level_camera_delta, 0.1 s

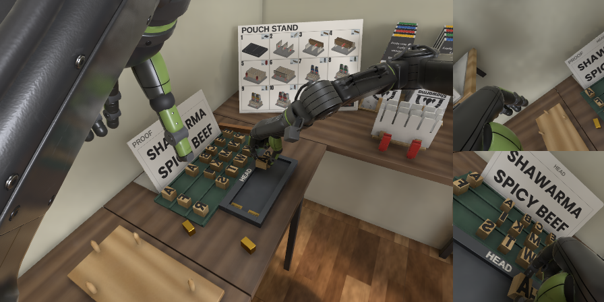R 67 460 513, -4 100 2, -85 -5 52, 13, tips 15 28 124, 16 68 125, 6 45 63, -10 43 56, -22 41 51. L -103 162 229, 0 100 0, 85 0 -53, 96, tips 15 12 123, 21 -106 124, 4 -106 125, -13 -107 122, -28 -104 102. Base. Camera 514, -4 64 77, 100 7 0

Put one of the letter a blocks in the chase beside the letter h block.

R502509503501504499487t503517495i501484495m500499501r500499500l501500501 L500500500500500500500 B500500500
